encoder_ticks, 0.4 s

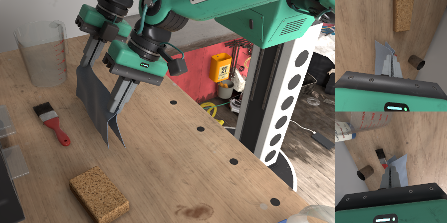R joints 100 14 -96 100 69 -85 2, 616 29 119, 49 -4 -87, -87 7 -49, 3. L joints -50 141 44 114 81 -48 -19, 629 214 119, 49 -4 -87, 87 -7 49, 3. Torso joints 589. Camera 830 706 523, -43 -65 -62, -85 52 4
3181,2211,955,3190,2828,1077,2075,3,1478,3654,2546,3344,2971,1497,1830,3,589

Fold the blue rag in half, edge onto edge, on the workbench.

3182,2209,953,3189,2825,1076,2076,4,1478,3652,2546,3344,2971,1498,1828,4,589
